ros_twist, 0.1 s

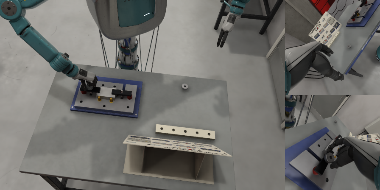R 263 -335 109, 0 0 -100, 48 88 0, 14, tips -5 27 124, 34 66 126, 7 45 71. L 374 369 259, 1 1 -100, -63 77 0, 83, tips 15 2 125, 21 -95 126, 4 -96 125. Base. Camera 1033 -456 1180, -47 27 -84, 44 90 4

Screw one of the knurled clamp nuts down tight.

right_twist: {linear: {x: 0.000, y: 0.000, z: 0.000}, angular: {x: 0.00, y: 0.00, z: 0.00}}
right_gripper: {position: 0.000}
right_thumb: {thumb_x: 0.034, thumb_y: 0.036, thumb_z: 0.001}
right_index: {index_x: -0.025, index_y: -0.036, index_z: -0.006}
right_middle: {middle_x: 0.000, middle_y: 0.000, middle_z: 0.000}
left_twist: {linear: {x: 0.000, y: 0.000, z: 0.000}, angular: {x: 0.00, y: 0.00, z: 0.00}}
left_gripper: {position: 0.082}
left_thumb: {thumb_x: 0.000, thumb_y: 0.000, thumb_z: 0.000}
left_index: {index_x: 0.000, index_y: 0.000, index_z: 0.000}
left_middle: {middle_x: 0.000, middle_y: 0.000, middle_z: 0.000}
cmd_vel: {linear: {x: 0.000, y: 0.000}, angular: {z: 0.00}}
